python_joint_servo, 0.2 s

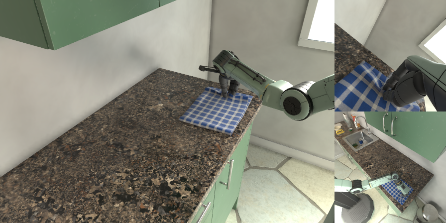R joints -65 38 58 -37 -76 64, 488 592 25, 8 1 -100, 100 5 8, 0, tips 20 45 149, 28 62 151, 5 64 151, -16 59 146. Torso joints 733. Camera -571 223 681, 68 46 -57, 54 -84 -3
arm.servo_j([-1.127, 0.667, 1.016, -0.644, -1.334, 1.115])
arm.gripper.move(0.000)
arm.move_thumb(0.020, 0.045, 0.149)
arm.move_index(0.028, 0.062, 0.151)
arm.move_middle(0.005, 0.064, 0.151)
arm.move_ring(-0.016, 0.059, 0.146)
torso.move(0.733)

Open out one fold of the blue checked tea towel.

arm.servo_j([-1.127, 0.668, 1.011, -0.644, -1.331, 1.117])
arm.move_thumb(0.024, 0.083, 0.133)
arm.move_index(0.025, 0.039, 0.141)
arm.move_middle(0.006, 0.051, 0.145)
